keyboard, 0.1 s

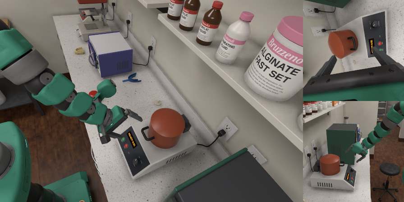R -20 592 363, 66 73 18, -66 67 -34, 110. Camera 1782, 9 75 66, 99 -12 0

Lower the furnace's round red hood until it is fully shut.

> r1
